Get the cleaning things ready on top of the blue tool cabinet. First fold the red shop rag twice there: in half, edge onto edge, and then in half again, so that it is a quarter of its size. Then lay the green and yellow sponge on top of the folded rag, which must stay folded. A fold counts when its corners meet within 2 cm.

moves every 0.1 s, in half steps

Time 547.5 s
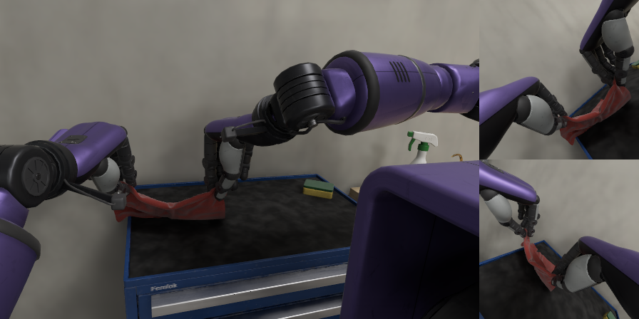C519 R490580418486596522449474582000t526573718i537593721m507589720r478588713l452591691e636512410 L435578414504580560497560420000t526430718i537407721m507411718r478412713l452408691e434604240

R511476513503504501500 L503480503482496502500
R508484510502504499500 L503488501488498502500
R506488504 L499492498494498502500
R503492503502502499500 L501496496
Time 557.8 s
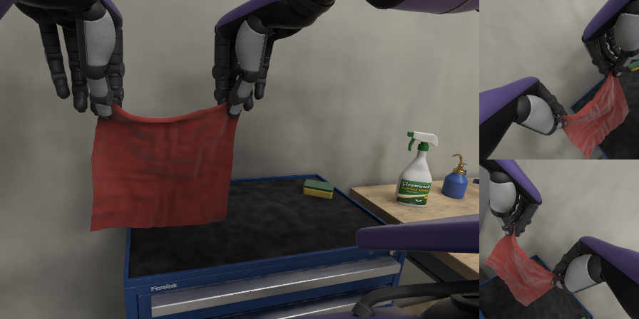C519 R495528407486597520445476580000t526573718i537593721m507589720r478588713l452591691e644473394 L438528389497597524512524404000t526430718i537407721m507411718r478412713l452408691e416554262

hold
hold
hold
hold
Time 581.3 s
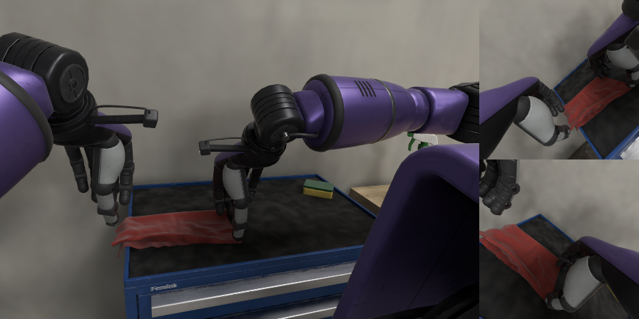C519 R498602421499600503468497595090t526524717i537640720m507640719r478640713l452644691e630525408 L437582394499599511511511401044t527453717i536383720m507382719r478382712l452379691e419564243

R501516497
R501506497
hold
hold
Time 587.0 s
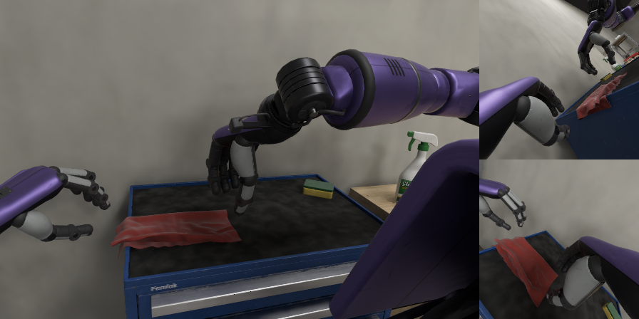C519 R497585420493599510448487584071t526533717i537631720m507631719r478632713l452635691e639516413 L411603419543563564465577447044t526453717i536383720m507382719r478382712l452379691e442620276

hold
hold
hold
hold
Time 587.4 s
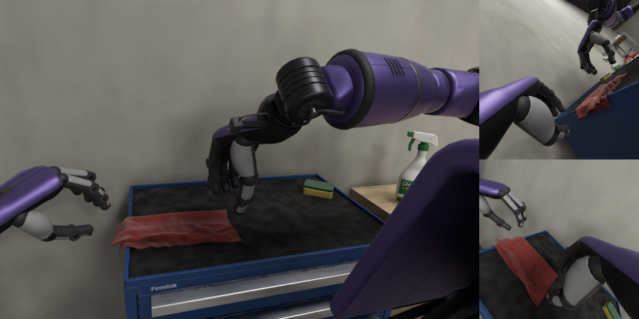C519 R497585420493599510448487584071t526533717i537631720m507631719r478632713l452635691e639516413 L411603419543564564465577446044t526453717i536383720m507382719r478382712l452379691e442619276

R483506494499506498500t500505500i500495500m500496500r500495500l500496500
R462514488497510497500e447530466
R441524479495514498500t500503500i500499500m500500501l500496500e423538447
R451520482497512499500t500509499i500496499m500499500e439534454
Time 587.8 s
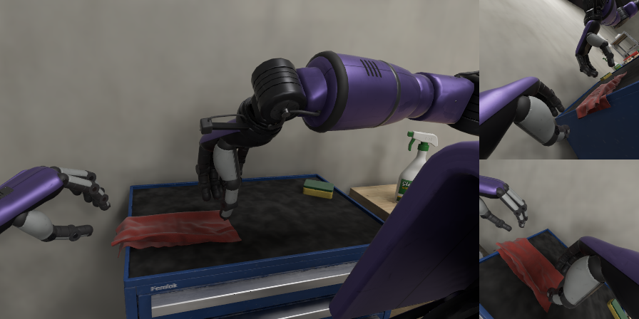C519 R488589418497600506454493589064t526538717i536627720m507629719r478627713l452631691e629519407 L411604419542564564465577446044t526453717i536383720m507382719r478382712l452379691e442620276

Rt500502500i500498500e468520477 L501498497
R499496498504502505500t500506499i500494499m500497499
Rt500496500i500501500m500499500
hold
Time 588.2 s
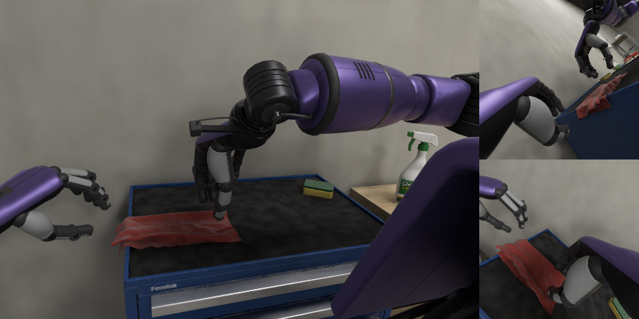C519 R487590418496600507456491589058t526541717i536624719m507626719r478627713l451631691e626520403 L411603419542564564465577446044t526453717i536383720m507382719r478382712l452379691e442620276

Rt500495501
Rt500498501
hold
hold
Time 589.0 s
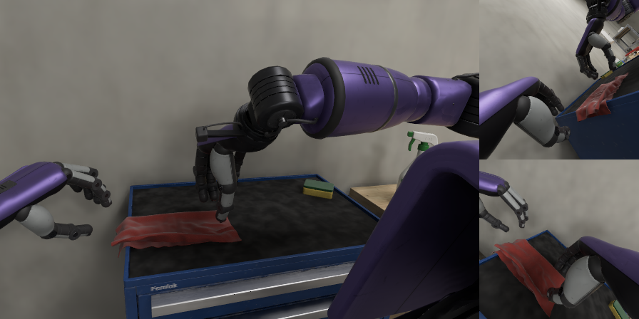C519 R487590419495599510454489588062t526538718i536625719m507627719r478627713l451631691e628520406 L413601417538568562466573441051t526456717i536380720m507379719r478379712l452375691e441619270

R524500519509488507500 L543444465479478512500e477468430
R525504523507488508500 L546450468479478512500e471456432
R525504523507488508500 L545460473481480511500e472452446
R525504523507488508500 L549472482480480509500
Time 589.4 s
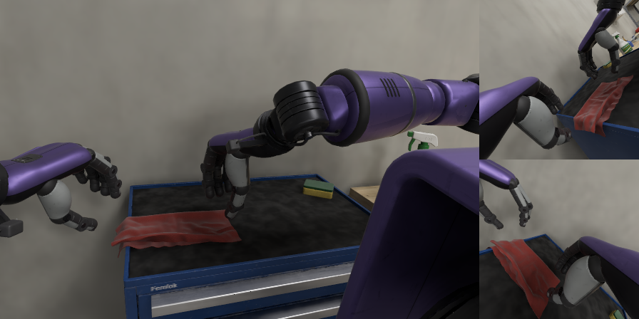C519 R492591425486597518446478581062t526538718i536625719m507627719r478627713l451631691e638520414 L422591410519583553473556422062t526462717i536374720m507374719r478373712l452370691e435610252

R525504521506488506500 L548480487479480506500
R525504521506490506500 L550484492480480503500
R525502523506490506500 L552486498480480503500
R525504523506488506500 L558488500480480503500
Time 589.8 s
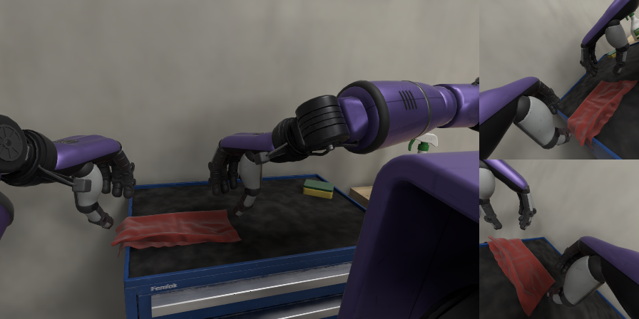C519 R497592430479595523441469575062t526538718i536625719m507627719r478627713l451631691e649521421 L432589409508592538487539409062t526462717i536374720m507374719r478373712l452370691e429596245

R524504525506488506500 L558488500480480503500
R520504520506492504500e540540528 L549490499485484501500
R515502512503494503500e530546523 L536492500490488502500e477446525
R511504507503494503500 L531496497494490500500e483460530
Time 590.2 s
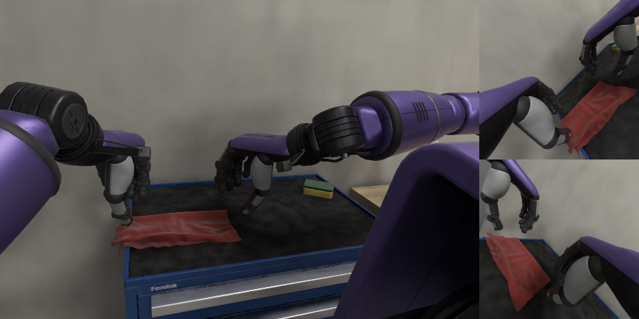C519 R500592435474593525437463569062t526538718i536625719m507627719r478627713l451631691e658525427 L441588409501597526499526403062t526462717i536374720m507374719r478373712l452370691e422578247

R512502510503496503500 L530498500494490500500e490486548
R515502512503494503500 L535496502494490500500e499524568
R515502512503494503500 L540496505492490501500e502534589
R513502512506494504500 L542498504489488500500
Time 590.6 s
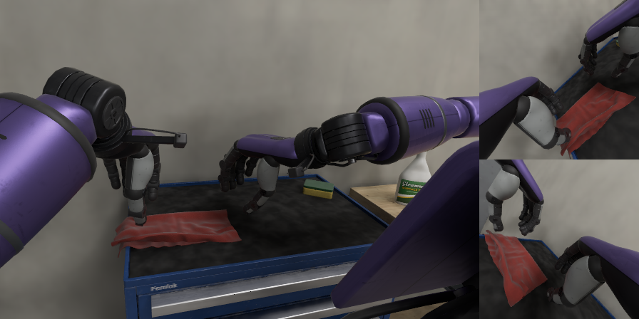C519 R503593438470591528435459564062t526538718i536625719m507627719r478627713l451631691e664527429 L448589410499598518508518402062t526462717i536374720m507374719r478373712l452370691e420575256

R516502513506492504500 L551506507487484498500
R520502520508490505500 L568522511486480497500
R523504522506490506500 L576532515487482498500
R522506520505492507500 L567534514487486498500
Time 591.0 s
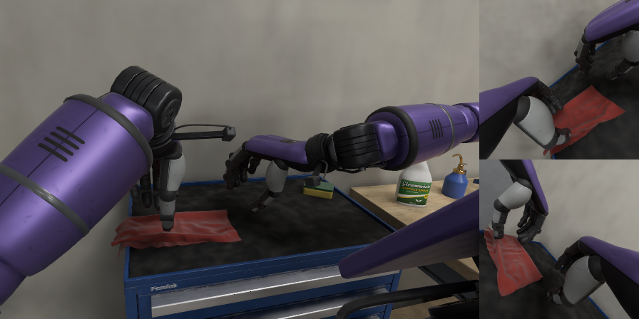C519 R506594442465588531433453558062t526538718i536625719m507627719r478627713l451631691e672530433 L460593412499600508522508403062t526462717i536374720m507373719r478373712l452370691e422581275

R515502512504492505500 L550526509489490500500
R508500505 L536518504493494498500
R506500504503498501500 L522510501497496499500
L510504498499500498500
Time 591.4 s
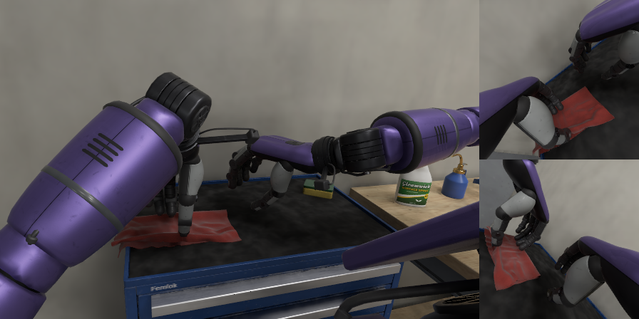C519 R508594444461586532432450553062t526538718i536625719m507627719r478627713l451631691e678532435 L468598413498600503530503405062t526462717i536374720m507373719r478373712l452370691e425585286

hold
hold
hold
hold
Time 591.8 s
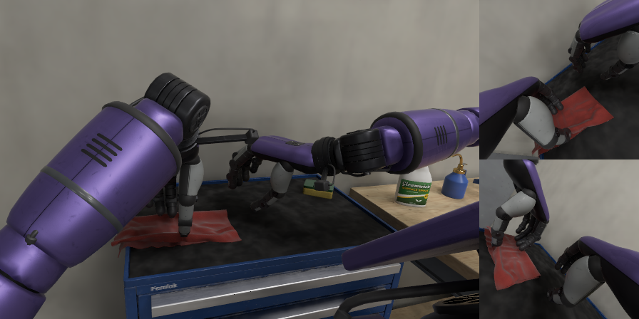C519 R508594444461586532432450554062t526538718i536625719m507627719r478627713l451631691e678533435 L469598413499600502529503404062t526462717i536374720m507373719r478373712l452370691e425586286

hold
hold
hold
L502512495
L502524493
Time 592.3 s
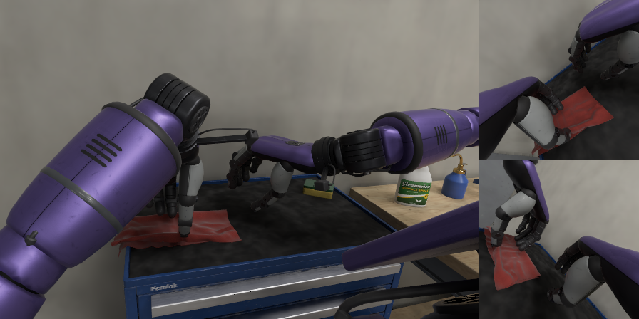C519 R508594444461586532432450554062t526538718i536625719m507627719r478627713l451631691e678532435 L469599413499600502529503404062t526462717i536374720m507373719r478373712l452370691e425586286

L502528493
L501520497
L501514497
L501510497
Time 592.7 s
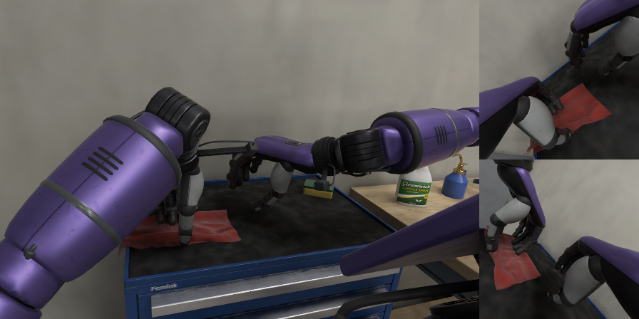C519 R508594444461586532432450554062t526538718i536625719m507627719r478627713l451631691e678532435 L469604413499600502529503404062t526462717i536374720m507373719r478373712l452370691e425587283

L501508497
L501508497500500500500
hold
Lt500502501
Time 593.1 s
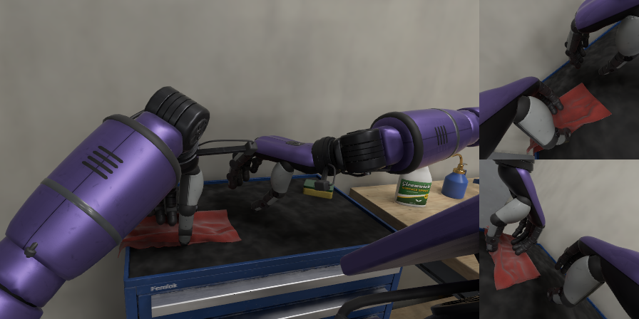C519 R508594444461586532432450554062t526538718i536625719m507627719r478627713l451631691e678532435 L469604413500600501529502404061t526461717i536374720m507373719r478373712l452370691e425587284

Lt500506501i500496500m500496500r500496500l500496500
L500508500t500516501i500486500m500488500r500488500l500488500
L501508502t500519500i501485499r500488500
L501508502t500520500i500491500l500492500
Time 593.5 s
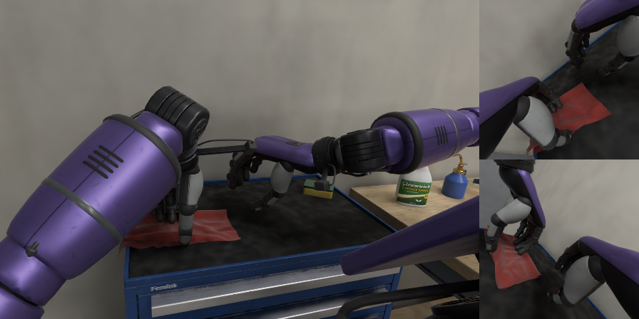C519 R508594444461586532432450554062t526538718i536625719m507627719r478627713l451631691e678532435 L468604413500600501529501404080t526469718i537362719m507363719r478363713l452359691e425587284

L501508502t500516500i500499500
L499506503
L499506503
L499506503t500504500i500501500m500498500
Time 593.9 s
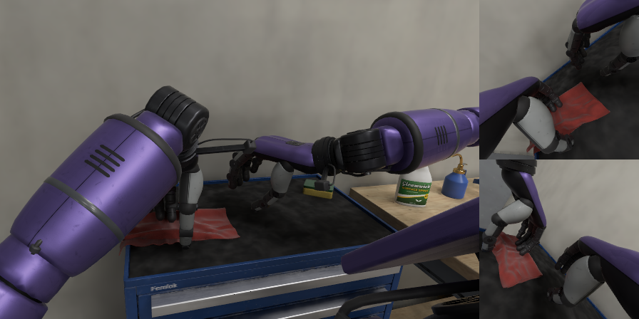C519 R508594444461586532432450554062t526538718i536625719m507627719r478627713l451631691e678532435 L468604415500600501529501404093t527481717i537361719m507362719r478361712l452357691e426588285

L499506503t499502500
L499506503t499499500m501498500
Lt499497501
L500506500t499494501
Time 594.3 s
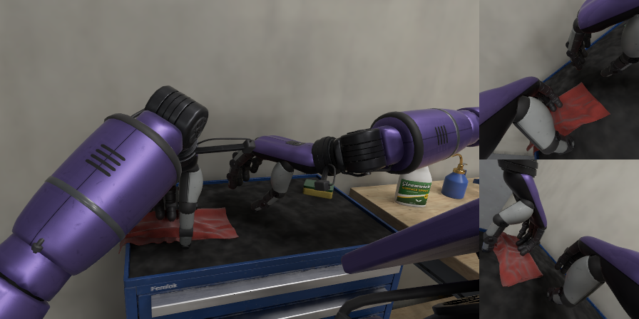C519 R508594444461586532432450554062t526538718i536625719m507627719r478627713l451631691e678532435 L468604416500600501529501404096t526484718i537362719m507361719r478361712l452357691e426588286

Lt499492501
Lt499490500i500499500m500500501
Lt499489500
Lt499488499m499500501
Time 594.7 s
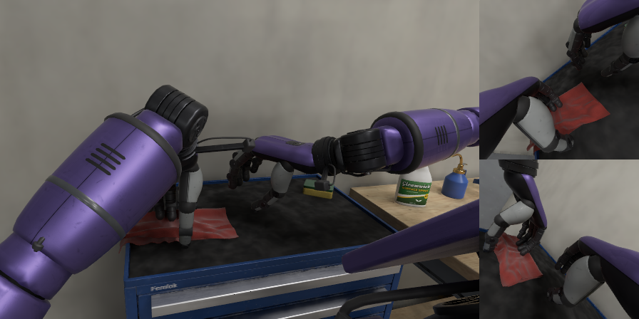C519 R508594444461586532432450554062t526538718i536625719m507627719r478627713l451631691e678532435 L468604416500600501529501404092t526480718i537362719m508361719r478361712l452357691e426588287

Lt500490499
Rt500505500i500497500m500496500r500496500l500497500 Lt500493499i500504500m499504500r500504500l500504500
Rm500495500r500495500l500496500 L499500498t501494500i500505500m500505500r500505500
Rt500505500i500496500m500495500r500495500l500496500 L499490498i500505500m500505500l500505500
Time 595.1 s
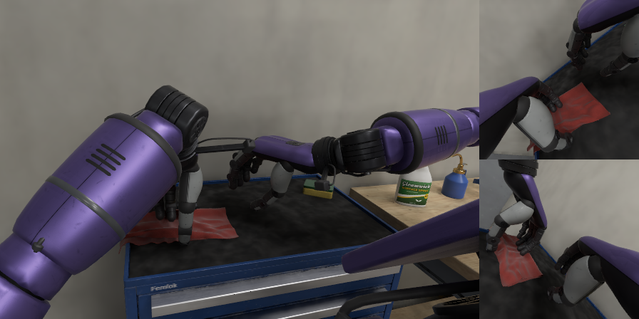C519 R508594444461586532432450554055t527542718i536623719m507623719r478624713l451628691e678532435 L468604416499600501529501404082t526473717i537365719m507364719r478364713l452360691e426588286

Rt500501500i500501500m500501500r500497500l500496500 L501472497t500496500i500505500m500505500r500505500l500505500
R501496496499500498500t500505499i500498500m500499500 L499456496503502501500t500496500i500504500m500504500
R497492492497506497500t500501500m500498500 L475450490507508502500t500501500i500501500m500501500r500506500l500505500
R491488488494510494500t500504499i500498500m500498500 L447454483511514502500t500494499i500503499m500502499r500506500l500506500
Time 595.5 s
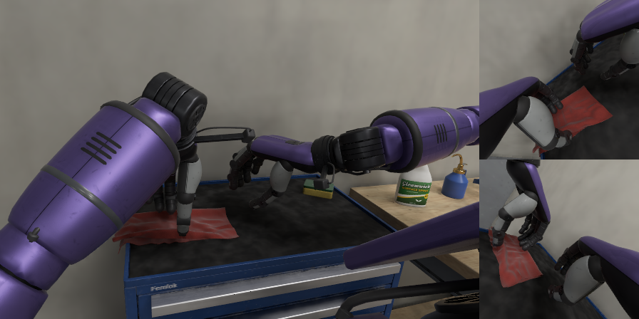C519 R508594444462587531433451555049t527546717i536621719m507621719r478621713l451625691e677531434 L466596415498600504526504404072t526468718i537369719m507369719r478369713l452365691e425585286

R487490481492514490500t500509498i500496499m500497499 L425456474515520501500t500498500i500501500m500501500r500500501l499500500
R487488481492514490500t500498500i500499500m500499500 L419460472517522500500t500496500i500502500m500502500r500497500l500498500
R491490482493512492500m500500501 L430472479519520499500t500501500i500499500m500499500r500497500
R493492488495510493500m500501501 L445488484516516498500t500501500i500499500m500499500e493474422
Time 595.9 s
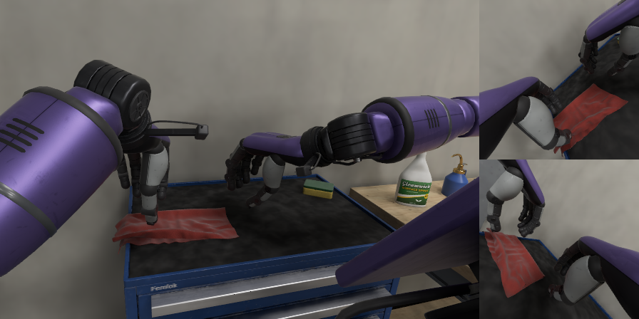C519 R506592441471591528436459565047t527546717i536619719m507620719r478621713l451624691e668526431 L451588412499599515509515402068t526465717i537371719m507371719r478369713l452366691e420577264

R493496486495510493500 L452500486515512499500m500499500e496470436
R491494488495508493500 L456500484515510499500e500484449
R493494486496508495500 L460502485515508499500e507514468
R493494488496508495500 L465504485512508498500e513552489
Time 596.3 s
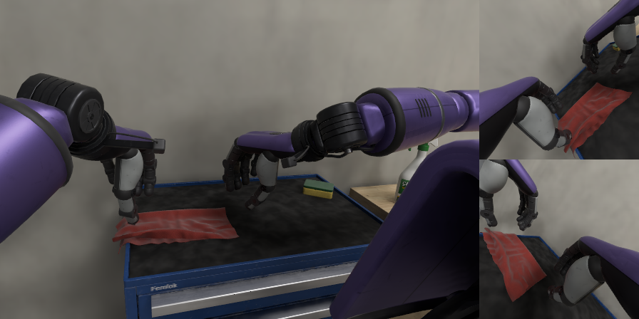C519 R505592439477594526438465571050t527544717i536620719m507620720r478621713l451624691e661524428 L443587411501597526499526403070t526466717i537370719m507370719r478369713l452366691e420569247

R493498488496508495500 L467506486510508498500e517574511
R493500488496510495500 L460508489514514497500e523592522
R491498480494512494500 L450508493518520496500e526592525
R487498477491514493500 L449508493518522496500e525576527
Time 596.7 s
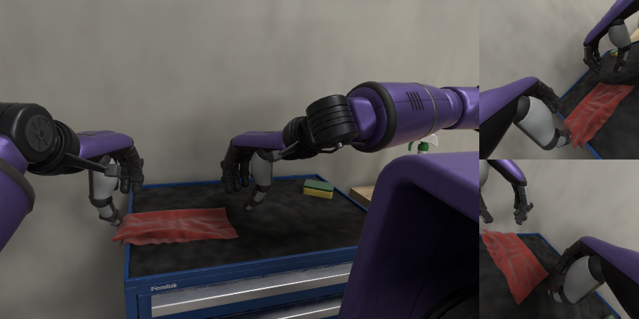C519 R504592436483596523443471577050t527544717i536620719m507620720r478621713l451624691e654523424 L434588410506592539488539409070t526466717i537370719m507370719r478369713l452366691e426589243

R484500474489514493500 L448506498518522498500e519556534
R487502475489514493500 L452508503520522497500e516546543
R489506476491514493500 L455510506519522495500e514544555
R487506475491514493500 L457514509519522493500
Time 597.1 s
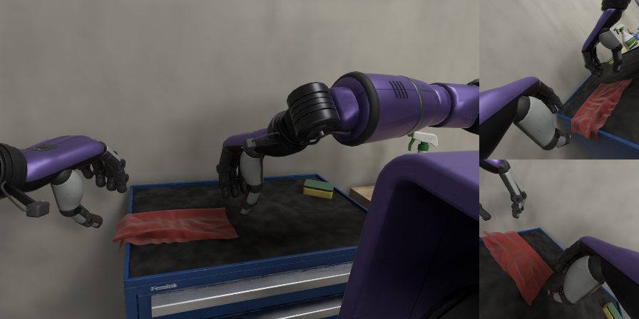C519 R501593431489598516450481584050t527544717i536620719m507620720r478621713l451624691e645522419 L424589411515585551475553419070t526466717i537370719m507370719r478369713l452366691e432604248

R487508471489516493500 L458522513520520491500
R488508473490516495500 L459534521519520489500
R488512473492514495500 L459546528519520489500
R487512475494512494500 L467550531517518489500
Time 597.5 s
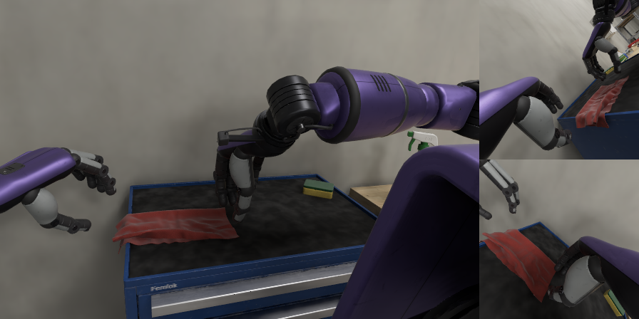C519 R498595424496600507461492592050t527544717i536620719m507620720r478621713l451624691e636524413 L414595416533572561466569436070t526466717i537370719m507370719r478369713l452366691e437614263

R491510480494510494500 L476546528512512491500
R494506483494508496500 L485532523507508495500
R497502486 L494520517504506499500
R499500492500502500500 L500510511503502501500
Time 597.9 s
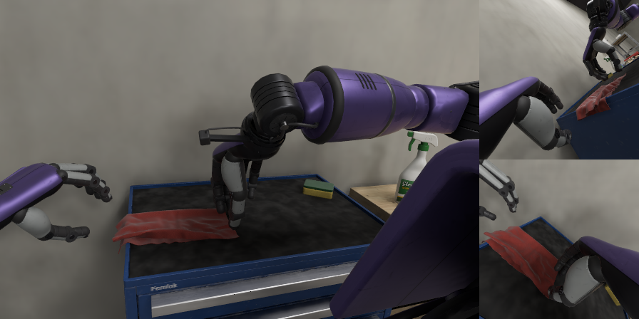C519 R497597421500600502466498594050t527544717i536620719m507620720r478621713l451624691e630525408 L410602421543564564465577447070t526466717i537370719m507370719r478369713l452366691e440617276

R501500496
L504498499
hold
R501498497
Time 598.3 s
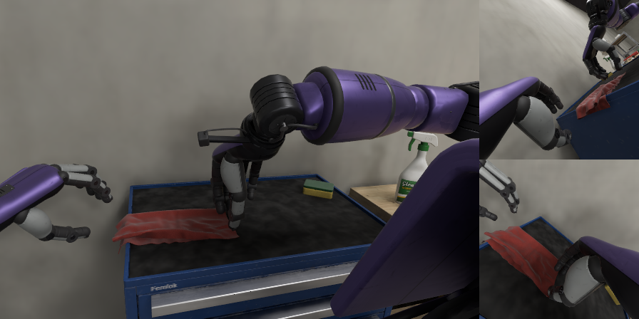C519 R497598421500600502467498594050t527544717i536620719m507620720r478621713l451624691e629525408 L410603422542564564464577447070t526466717i537370719m507370719r478369713l452366691e440617276

hold
R501502497
R501512497
R501524497
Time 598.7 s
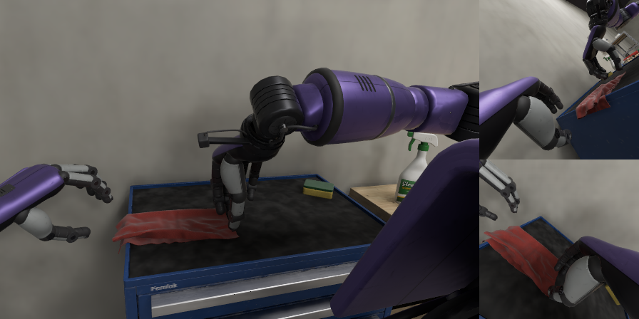C519 R497599421500600502467498594050t527544717i536620719m507620720r478621713l451624691e629525408 L410603422542564564464577447070t526466717i537370719m507370719r478369713l452366691e440617276

R501526497
R501520497
R503514497
R503510497
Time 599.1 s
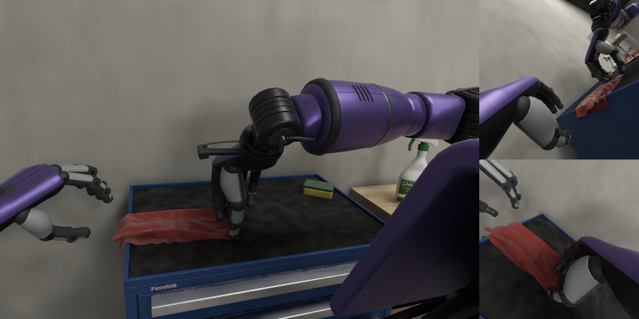C519 R497604421499600502467498594050t527544717i536620719m507620720r478621713l451624691e629528408 L410603422542564564464577447070t526466717i537370719m507370719r478369713l452366691e440617276

R501508497
hold
Rt499499501
hold
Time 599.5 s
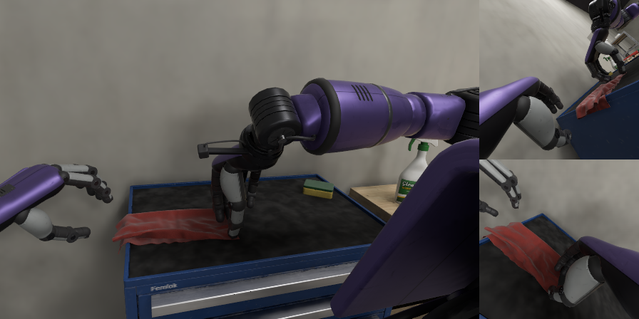C519 R497604421500600501467499594049t526544717i536620719m507620720r478621713l451624691e629528408 L410603422542564564464577447070t526466717i537370719m507370719r478369713l452366691e440617276

Rt500503501i500497501m500494500r500495500l500495500
R500508500t500504500
R499508504t500505500i500496500m500494500r500495500l501494500
R500508506t500506500i500493500m500494500r500495500l501494500
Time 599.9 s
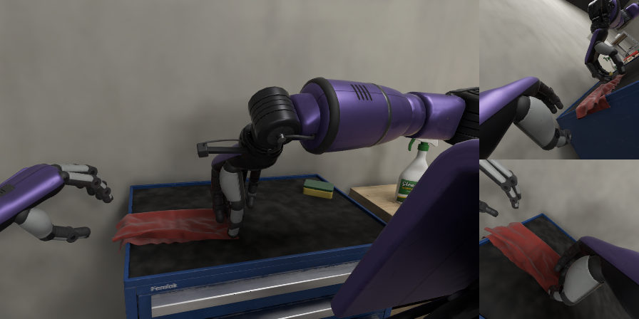C519 R496604421500600501467499594044t526545718i536617720m507614720r478616713l452619692e629528408 L410603422542564564464577447070t526466717i537370719m507370719r478369713l452366691e440617276

R500508506m500494500r500495500l500494500
R500508506t500507500i500494500m500494500r500495500l500494500
R500508506t500507500i500493500m500494500r500495500l500494500
R500508506t501508499m500494499r500495500l500494500
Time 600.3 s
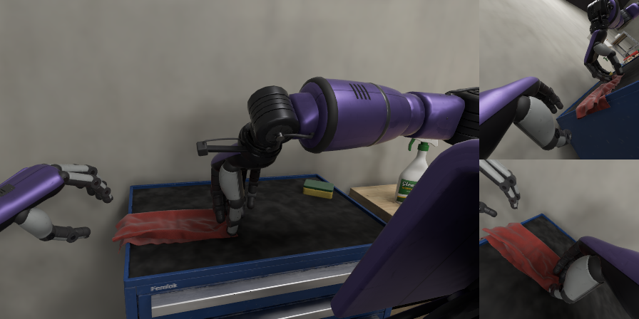C519 R496603422500600501466499594030t526551719i536608720m507606720r478609713l452610692e629528408 L410603422542564564464577447070t526466717i537370719m507370719r478369713l452366691e440617276

R498508507t501508499i500494499m500494499r500495500l500494500
R498508507t500508499i500493499m500495499r500495500l500494500
R499508504m500496500r500495500l500494500
R500508506t500506500m500496501r500495500l500494500
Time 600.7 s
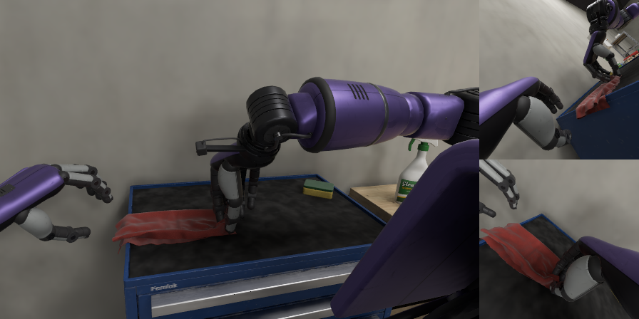C519 R495604423500600501466499594017t526556718i536600719m507599719r478603713l452603692e629528408 L410603422542564564464577447070t526466717i537370719m507370719r478369713l452366691e440617276

R500508506t500506500i500496501m500496501r500495500l500494500
R498508507t500507499i500496500m500495500r500495500l500494499
R498508507t500508499i500495500m500494499r500495500l500494499
R500508506t501508500i500494500m500494500r500495500l500494500
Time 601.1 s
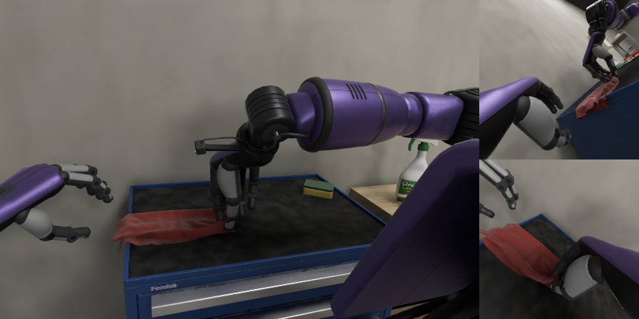C519 R495604425500600501467499594006t525562718i536595719m507593719r478596713l452595691e629528408 L410603422542564564464577447070t526466717i537370719m507370719r478369713l452366691e440617276

R499508504m500495500r500495500
R501508504t501508499i500494500m500495500r500495500
Rt501510499i500494500r500495500
Rt501511499r500496500
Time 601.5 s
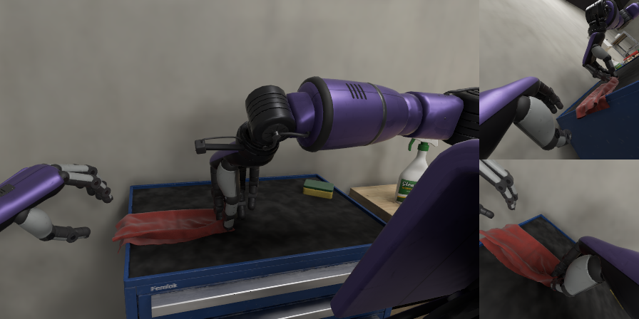C519 R495603425500600501466499594000t525564719i537591721m507588719r478590713l452592691e629528408 L410603422542564564464577447070t526466717i537370719m507370719r478369713l452366691e440617276

Rt501512497i500493498m500498499
Rt502521493i499488496m500496498
Rt503531489i498484494m500494497
Rt504531489i498484494
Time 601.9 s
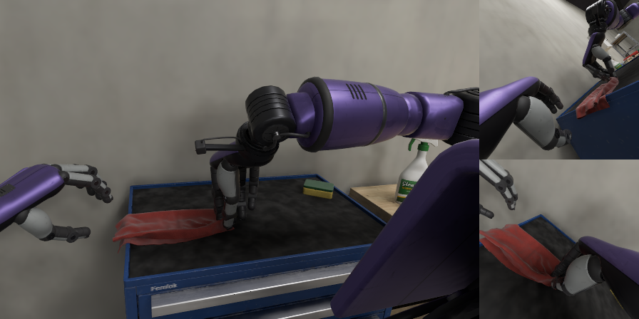C519 R495604425499600501467498594000t525568718i537591721m507585718r478588713l452592691e629528408 L410603422542564564464577447070t526466717i537370719m507370719r478369713l452366691e440617276

hold
hold
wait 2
R502506499
R502496499
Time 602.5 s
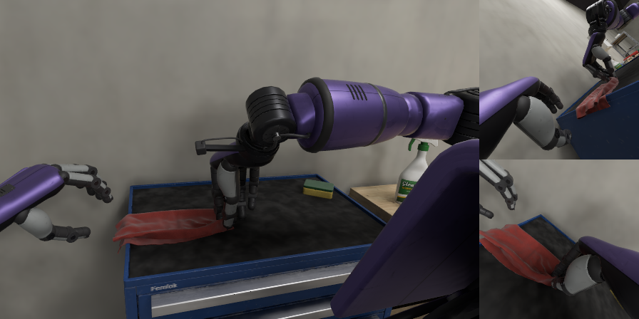C519 R495604426499600502467498594000t525569718i537592721m507585718r478588713l452592691e629528408 L410603422542564564464577447070t526466717i537370719m507370719r478369713l452366691e440617276

R500486500
R500476500
R500470500
R499468504e492508496
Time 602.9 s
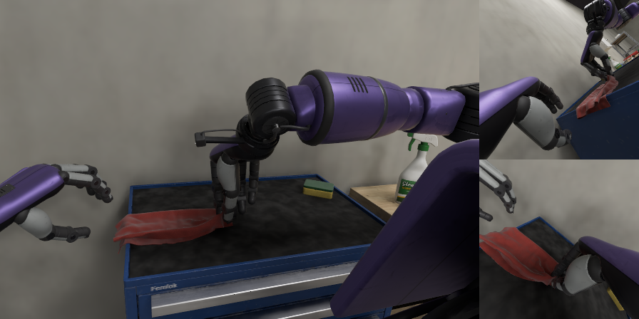C519 R495599426500600502466498594000t525569718i537592721m507585718r478588713l452592691e629526407 L410603422542564564464577447070t526466717i537370719m507370719r478369713l452366691e440617276

R498474507e494508496
R501486502e495508498 Le496492523
R501496497
hold
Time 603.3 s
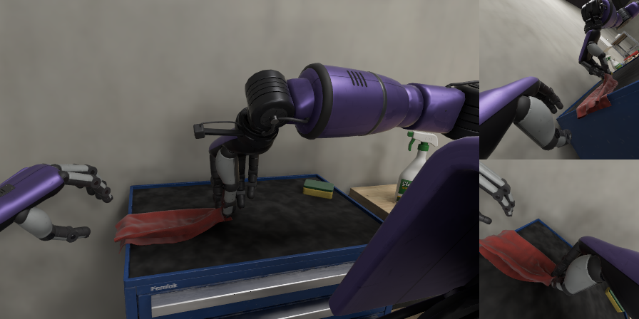C519 R494596427500600502467498594000t525569718i537592721m507585718r478588713l452592691e629525407 L410603422542564564465577447070t526466717i537370719m507370719r478369713l452366691e440616276

hold
hold
R502500499
hold
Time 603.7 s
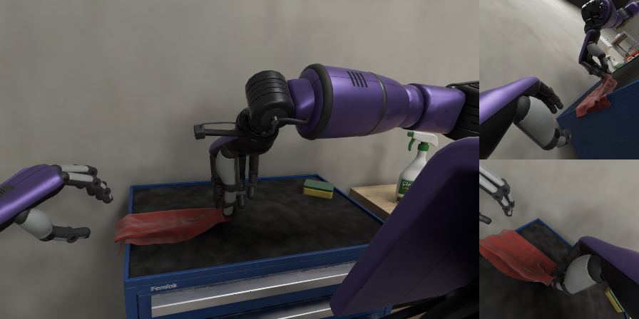C519 R494596427500600502467498594000t525569718i537592721m507585718r478588713l452592691e629525407 L410603422542564564464577447070t526466717i537370719m507370719r478369713l452366691e440616276

hold
L507480489498500501500
L515456477496498501500
L529430464493498505500
